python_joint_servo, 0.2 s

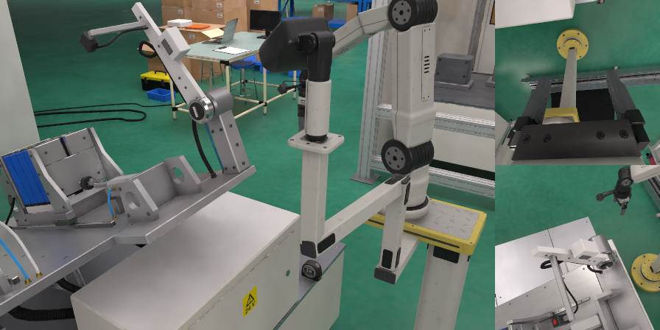R joints 20 1 121 0 58 -21, 431 -114 650, 0 1 -100, 1 -100 -1, 68. Camera -150 1005 1122, 53 -73 -43, -82 -57 -3
arm.servo_j([0.345, 0.018, 2.110, 0.007, 1.017, -0.358])
arm.gripper.move(0.068)

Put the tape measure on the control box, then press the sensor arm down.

arm.servo_j([0.423, 0.111, 2.160, 0.003, 0.871, -0.434])
